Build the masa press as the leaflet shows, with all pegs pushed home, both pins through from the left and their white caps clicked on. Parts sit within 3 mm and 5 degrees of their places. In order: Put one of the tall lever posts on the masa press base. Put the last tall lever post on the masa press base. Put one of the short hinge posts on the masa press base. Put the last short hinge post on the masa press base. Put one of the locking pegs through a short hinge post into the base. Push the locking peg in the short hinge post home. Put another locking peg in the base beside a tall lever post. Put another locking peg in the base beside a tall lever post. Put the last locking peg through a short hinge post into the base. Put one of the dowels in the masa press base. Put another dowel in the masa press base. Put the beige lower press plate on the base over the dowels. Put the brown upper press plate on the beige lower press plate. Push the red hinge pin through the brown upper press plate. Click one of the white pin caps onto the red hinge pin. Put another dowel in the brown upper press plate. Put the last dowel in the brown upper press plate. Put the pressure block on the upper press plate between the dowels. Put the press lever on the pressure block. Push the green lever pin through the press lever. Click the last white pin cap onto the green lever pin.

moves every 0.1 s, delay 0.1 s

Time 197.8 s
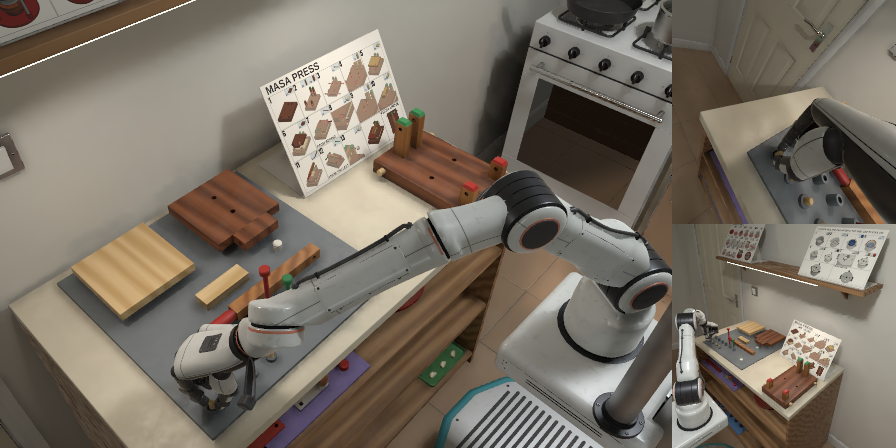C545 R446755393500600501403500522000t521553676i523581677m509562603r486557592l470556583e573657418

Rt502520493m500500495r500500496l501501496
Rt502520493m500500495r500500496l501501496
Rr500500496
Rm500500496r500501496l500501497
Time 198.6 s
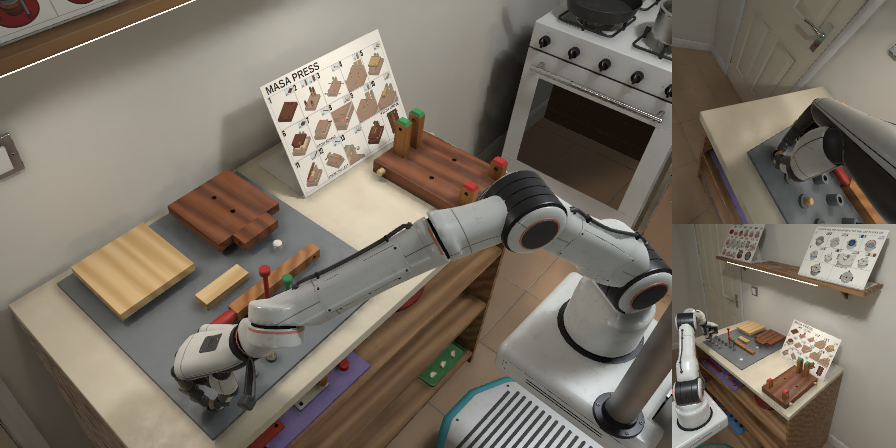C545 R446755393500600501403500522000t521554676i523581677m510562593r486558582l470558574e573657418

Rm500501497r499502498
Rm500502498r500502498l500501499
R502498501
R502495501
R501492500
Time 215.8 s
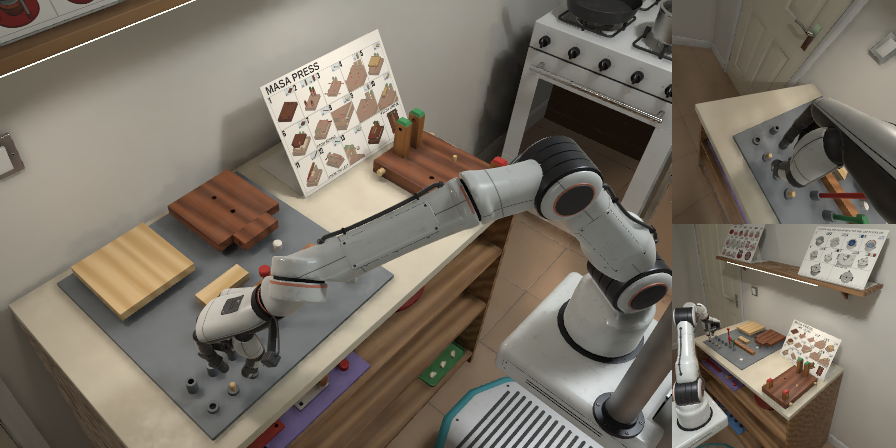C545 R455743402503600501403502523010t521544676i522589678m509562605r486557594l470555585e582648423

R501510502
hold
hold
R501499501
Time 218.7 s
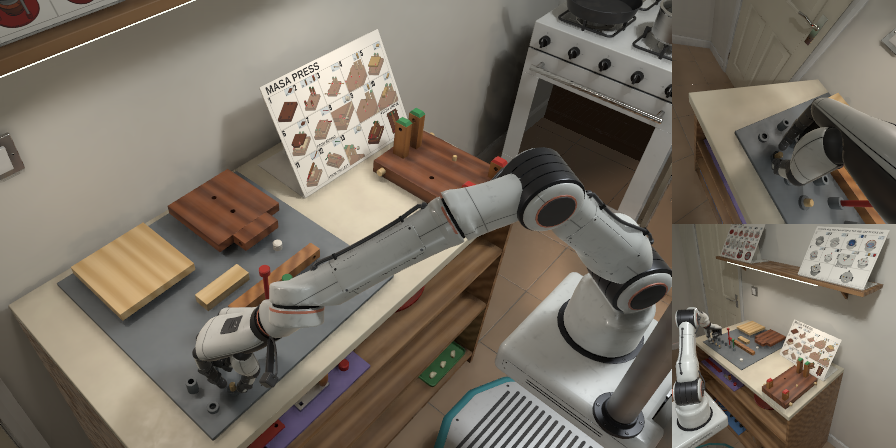C545 R454755403500600501403500523004t521548676i522585678m509562605r486557594l470555585e579650423

Rt500504500i501495500
Rt500504500i501495500
Rt500501500i500498500
Rt501508497i501491496m500500498r500501498l500500498
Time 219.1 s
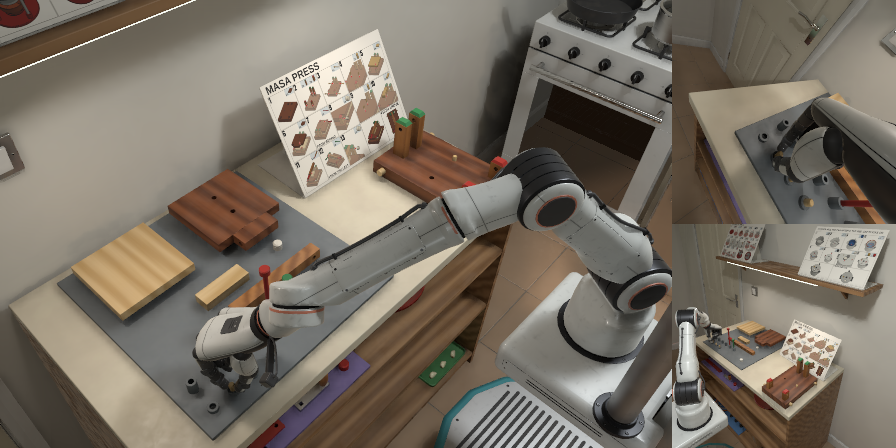C545 R454755403500600501403500523000t521550677i523581679m509562605r486557594l470555585e579650423

Rt502517494i503483493m500499495r500500496l501500496
Rt502522492i504479491r500500496
Rm500500495r500500496l501501496
Ri503480492m500500495r500500496l501501496
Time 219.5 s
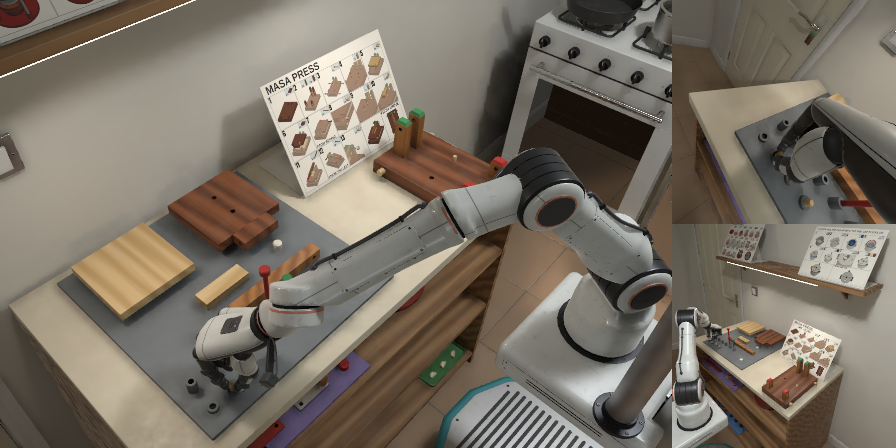C545 R454755403500600501403500523000t521552676i524579678m509561601r486557590l470556581e579650423

Rr500501496
Rm500500496r500501496l500501497
Rm500500496r500501496l500501497
hold
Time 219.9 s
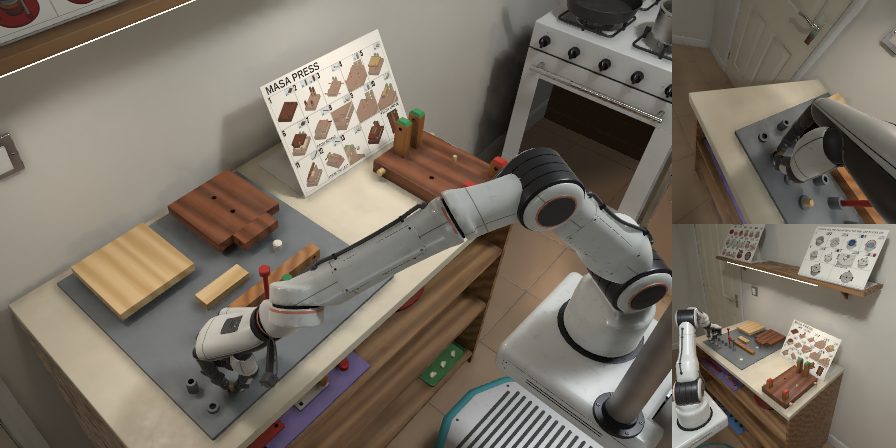C545 R454755403500600501403500523000t521552676i523579677m509562595r486558585l470557576e579650423

Rm500500496r500501496l500501497
hold
Rm500501497r499502498
R501498500t503521493m500502498r499502498l500501499
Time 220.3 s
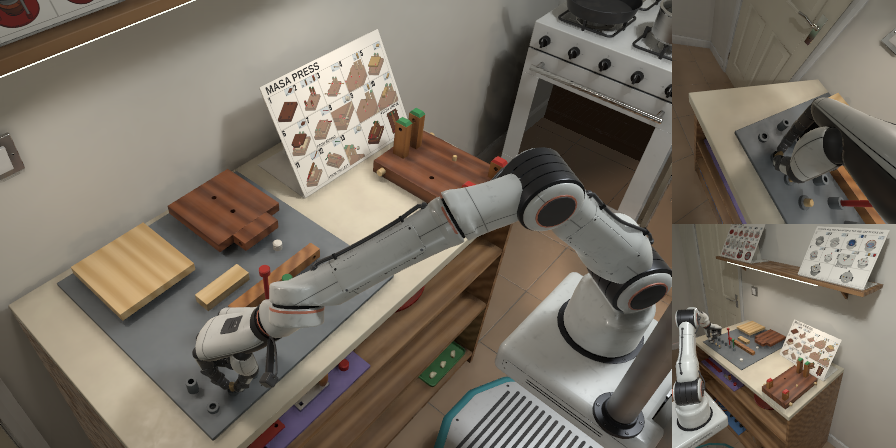C545 R454755403500600501403500523000t521552676i523579677m509562591r486559581l470558573e579650423

R501496500
R502493500
R502490500
R502488500
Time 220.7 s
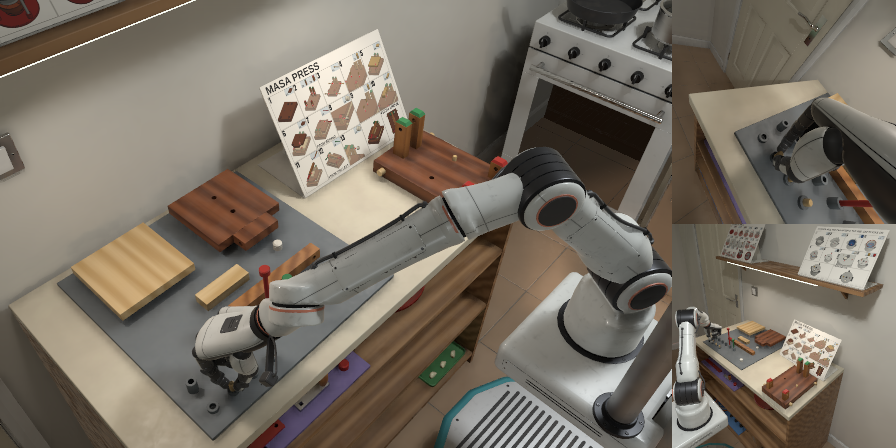C545 R454754403500600501403500523000t521552676i523579677m510564589r486560580l469559572e580649423

R501487500
R501484500
R501481500
R507476501500500499500
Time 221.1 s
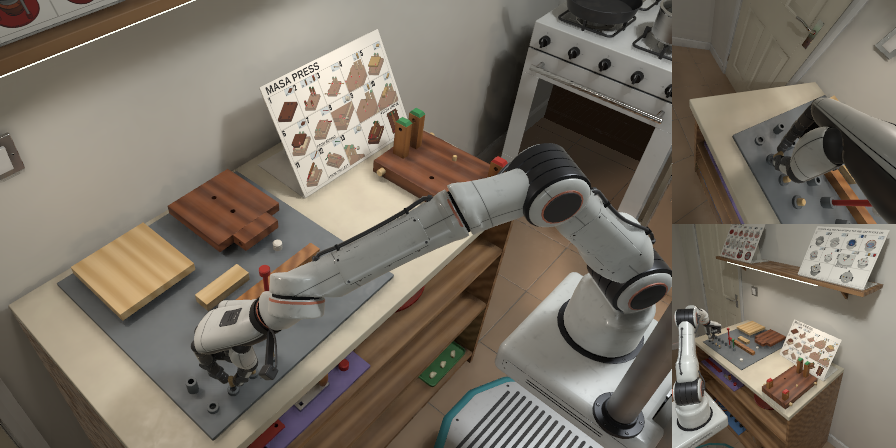C545 R454748403500600501403500523000t521552676i523579677m510564589r486560580l469559572e582647423

R518474503500500498500
R530472505500501497500
R538472505499501496500
R542475507499502495500
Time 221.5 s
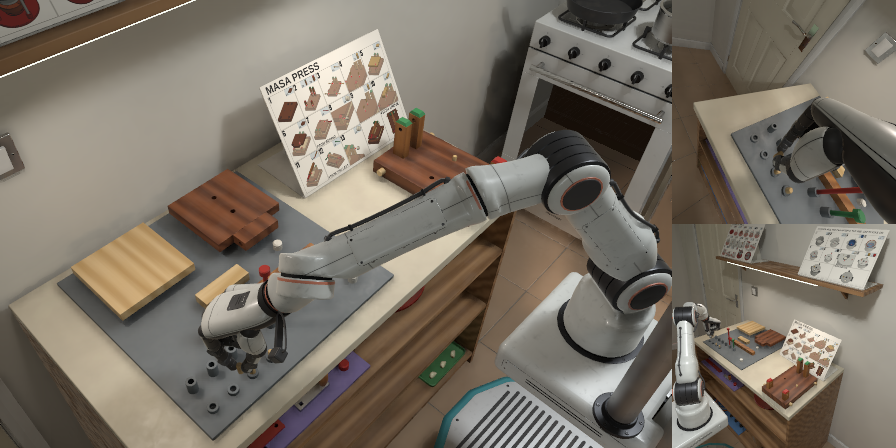C545 R463737404503600501403503524000t521552676i523579677m510564589r486560580l469559572e592639426

R542479511499502495500
R540483517499502495500
R537487526499502495500
R536491534499502495500
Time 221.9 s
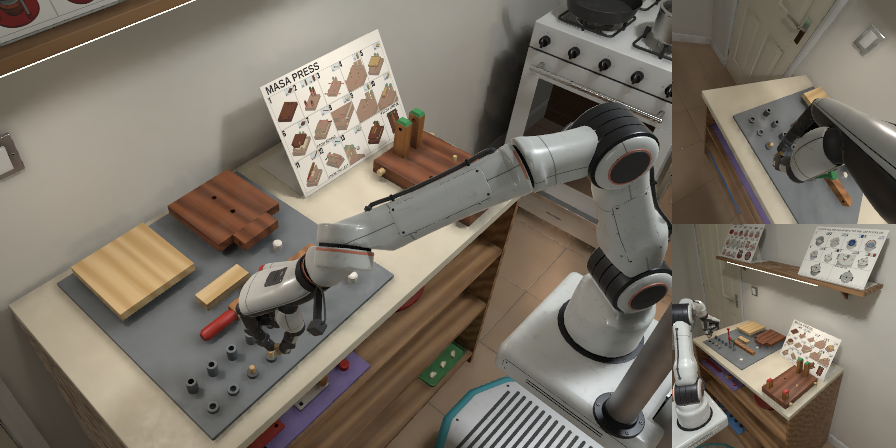C545 R480728410508600499404508526000t521552676i523579677m510564589r486560580l469559572e607631430

R534494539499502496500
R534497542499502496500
R535498542500502496500
R535497542500503496500
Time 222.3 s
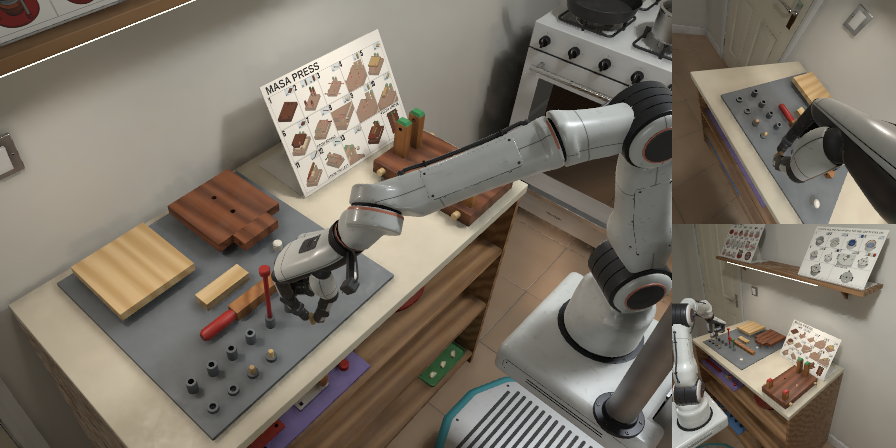C545 R495726426512599496405513529000t521552676i523579677m510564589r486560580l469559572e620627436

R535496542500503496500
R534496542500502496500
R534496541500502496500
R533496541500502496500
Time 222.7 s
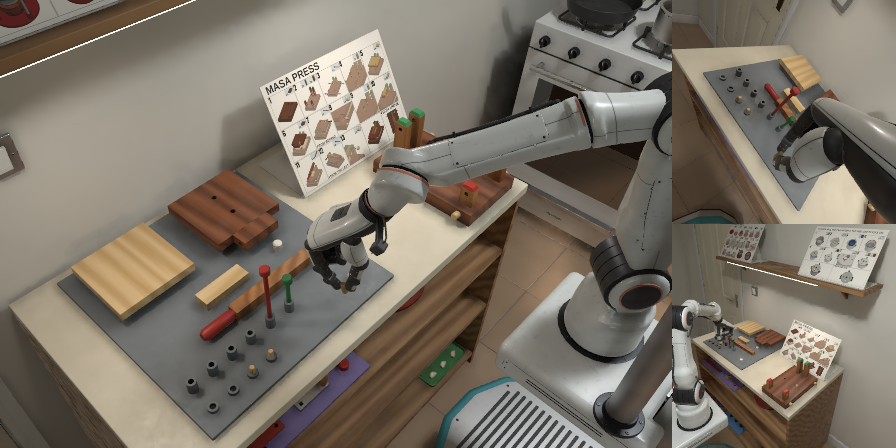C545 R510725444516599495407517532000t521552676i523579677m510564589r486560580l469559572e632625438

R532496543500502497500
R530496545500502498500
R528498546500503499500
R526501546501503499500
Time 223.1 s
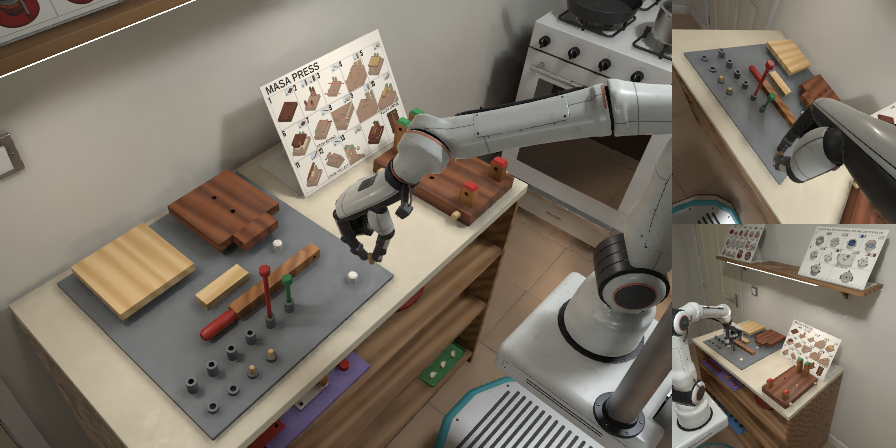C545 R522723462518598493408519535000t521552676i523579677m510564589r486560580l469559572e640625437

R524502546502502500500
R524502547502502500500
R524501548501502500500
R524501549501502500500
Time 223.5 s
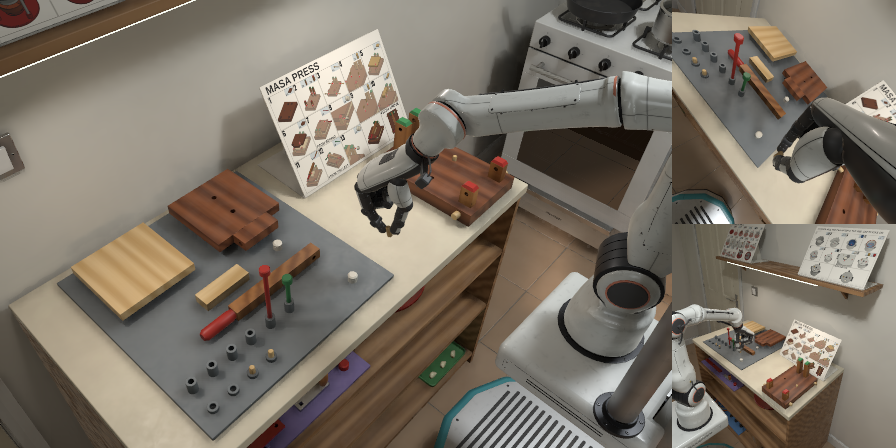C545 R532724481517598493409518538000t521552676i523579677m510564589r486560580l469559572e643625436

R525501549502502501500
R525502548502502501500
R524503547502502501500
R523503547502502500500
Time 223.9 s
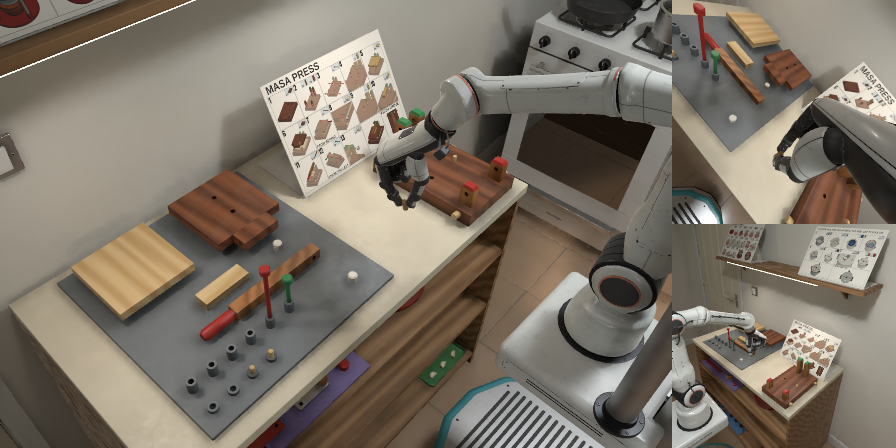C545 R542725502515599493410516541000t521552676i523579677m510564589r486560580l469559572e640625436

R522503546502502500500
R521503546502503501500
R522505545502503502500
R522507544503502503500
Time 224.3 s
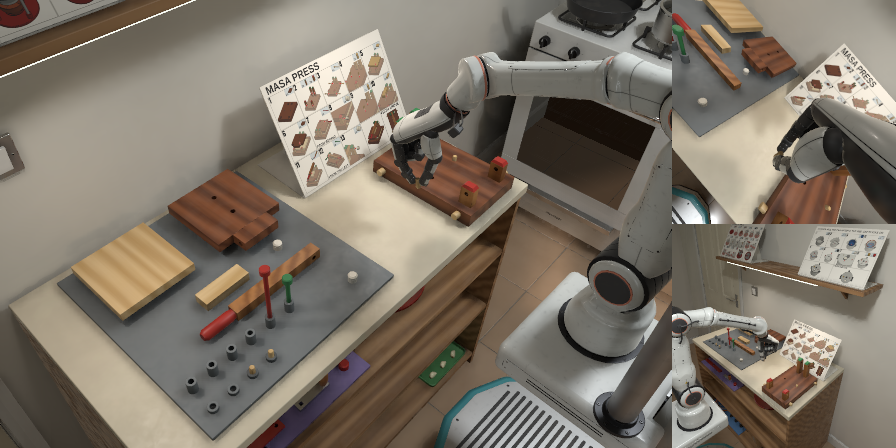C545 R552726522513599494411514544000t521552676i523579677m510564589r486560580l469559572e636625442

R522511544503502504500
R522515544504502505500
R522520543504502506500
R519523535504502505500
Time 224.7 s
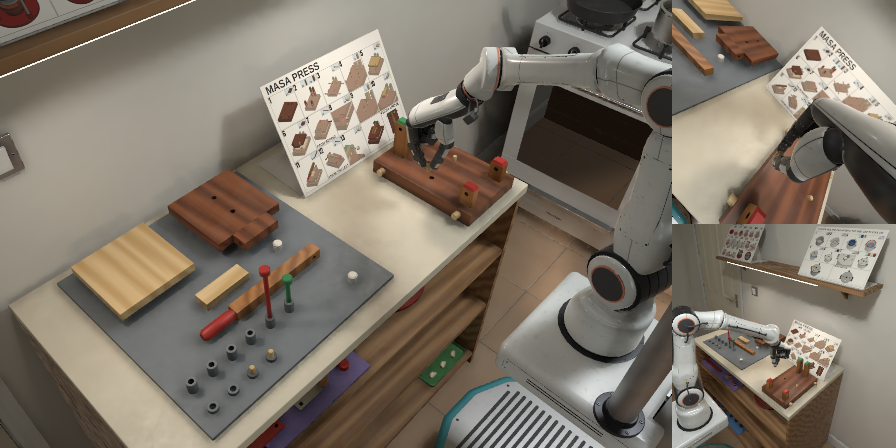C545 R560732542506600497412507547000t521552676i523579677m510564589r486560580l469559572e633626451

R514527526504502504500
R508527515
R504523505
R501515500
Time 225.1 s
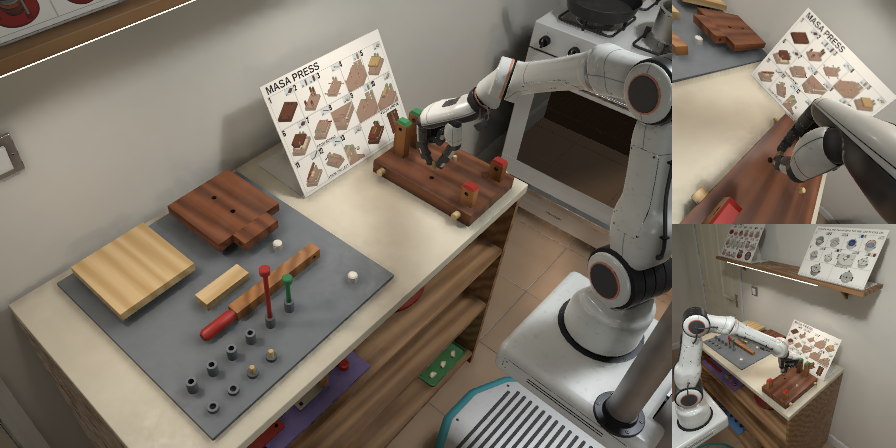C545 R565743552501600500413501548000t521552676i523579677m510564589r486560580l469559572e630628459

R500506498
R500501498
hold
hold
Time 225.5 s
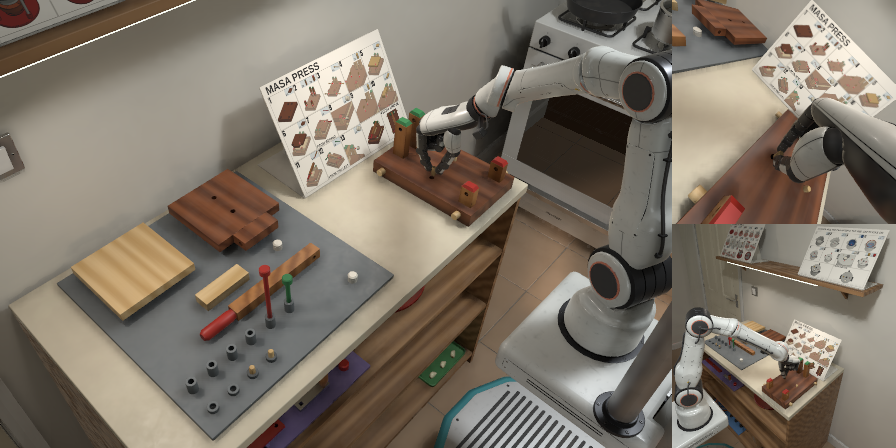C545 R565746552501600501413501549000t521552676i523579677m510564589r486560580l469559572e630628459

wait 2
R500499498
hold
R500499499
hold
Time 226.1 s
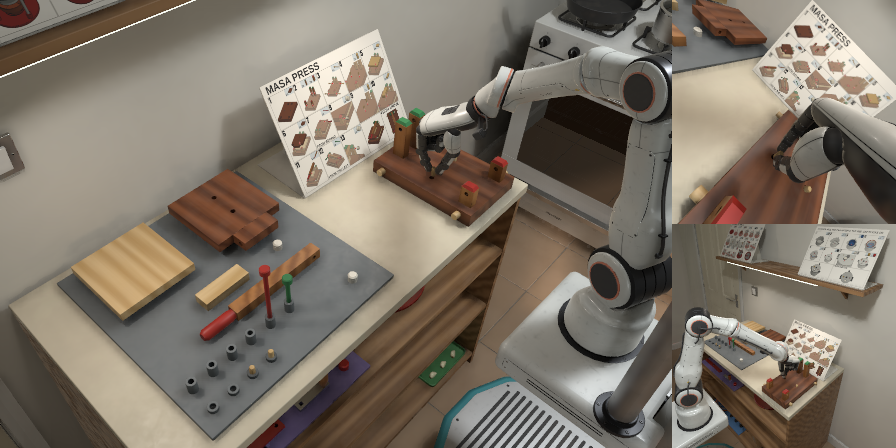C545 R565746552501600501413501549000t521552676i523579677m510564589r486560580l469559572e630628459

hold
R499501500
R498503500
R498504500
R499503500500500501500
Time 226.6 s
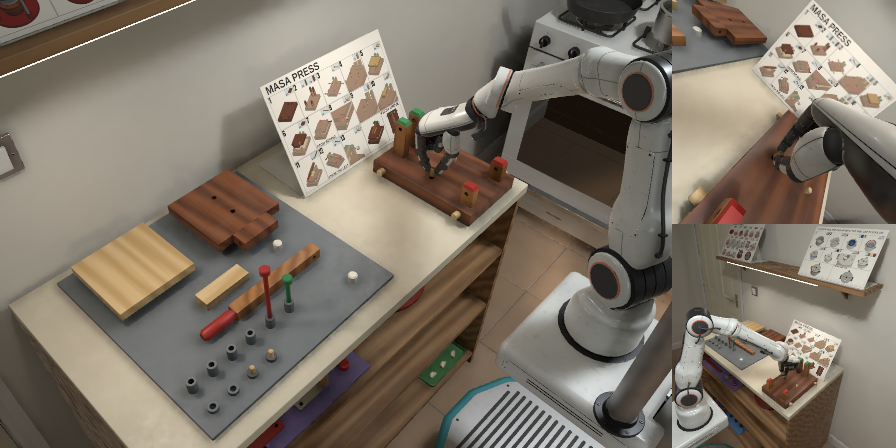C545 R564747552501600501413501549000t521552676i523579677m510564589r486560580l469559572e630629460

R500503500
R501503499
R501503499
R500503499
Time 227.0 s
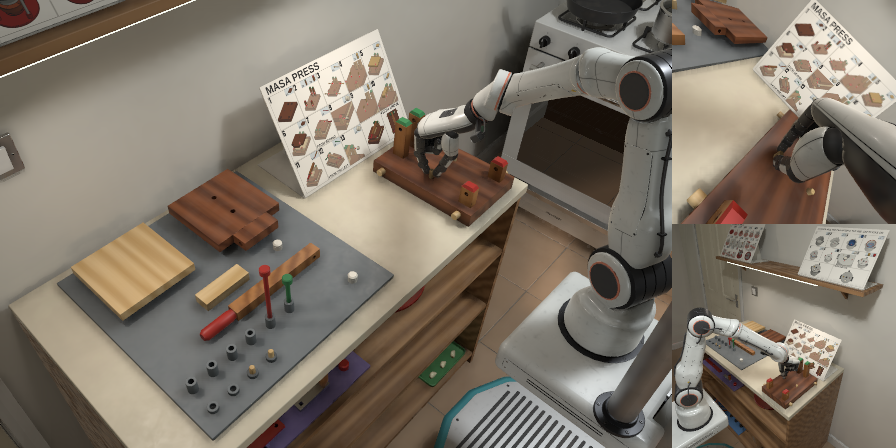C545 R564749552500600501413500549000t521552676i523579677m510564589r486560580l469559572e629629461

R500504499
R500505499i503481493r500501499
hold
hold
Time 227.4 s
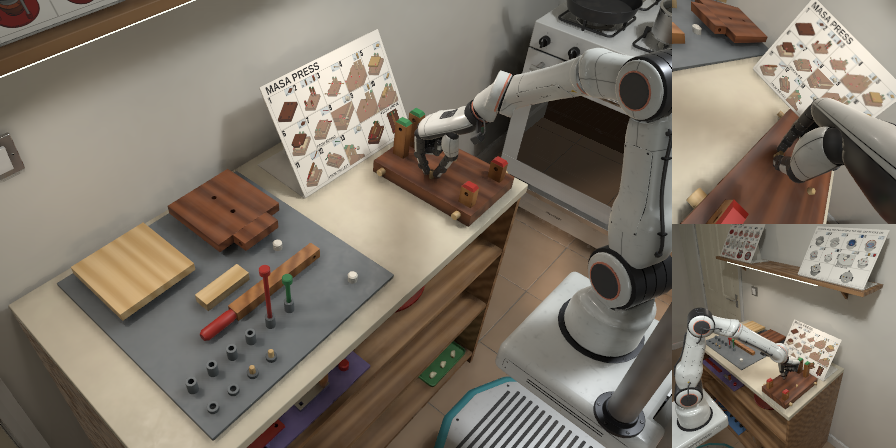C545 R564749552500600501413500549000t521552676i523578677m510564589r486561579l469559572e629629461

R500502499
R500496500
R501496500
R501496500
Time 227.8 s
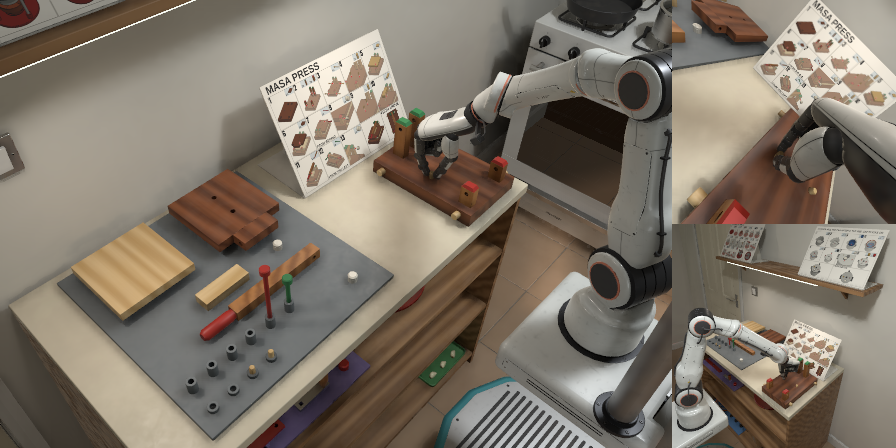C545 R564749552500600501413500549000t521552676i523579678m510564589r486561579l469559572e629629461

R501498500
R501501500
R501503499
R500503499
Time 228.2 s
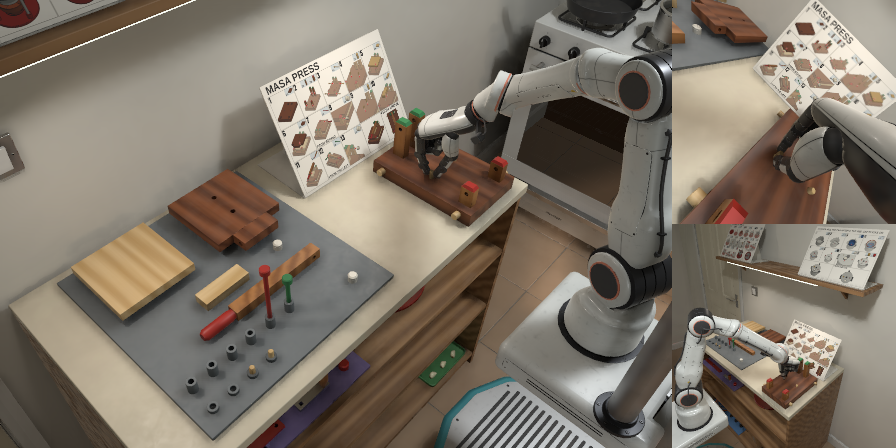C545 R564749552500600501413500549000t521552676i523579678m510564589r486561579l469559572e629629461

hold
hold
Rt503516495i503486495
Rt501505498i501495498
